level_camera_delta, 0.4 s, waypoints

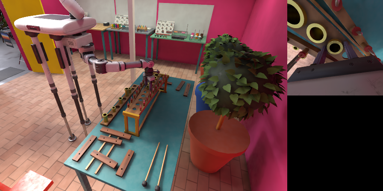R 49 711 1133, 0 100 0, 56 0 -83, 55. Base. Camera 933, 1 58 82, 100 -1 0

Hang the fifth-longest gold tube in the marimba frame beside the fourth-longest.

R500492500500499499500 B500499500
